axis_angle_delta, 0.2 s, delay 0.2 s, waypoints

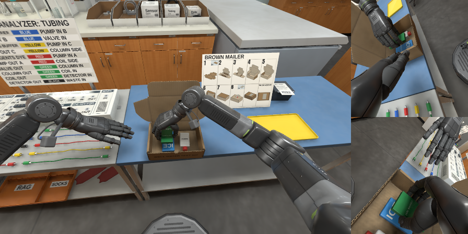R 443 17 883, 0 -1 -100, -9 100 -1, 44, tips 16 17 124, 21 77 125, 3 76 125, -13 74 121, -27 73 109. L 393 254 922, -3 9 -100, -27 96 9, 30, tips 55 -104 74, 26 -144 97, 4 -153 102, -18 -145 97, -39 -120 88. Base. Head -3 46. Camera 88 -1 1397, 67 -4 -74, -5 -100 0

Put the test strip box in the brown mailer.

right position: 0.2 0.1 -4.0; rotation: 1.00 0.04 0.03 0.5; gripper: 3.0; thumb: 0.1 1.8 -0.3; index: 0.0 -1.0 -0.1; middle: 0.0 -0.5 -0.1; ring: 0.0 -0.2 0.0; little: 0.0 0.0 0.0
left position: 0.0 -0.1 0.0; rotation: 0.49 -0.39 -0.78 0.5; gripper: 2.9; thumb: 0.0 0.0 0.1; index: 0.0 0.0 0.0; middle: 0.0 0.1 0.0; ring: 0.0 0.0 0.0; little: 0.0 -0.3 -0.4
base: 0.0 0.0 0.0
head: -0.1 -0.1
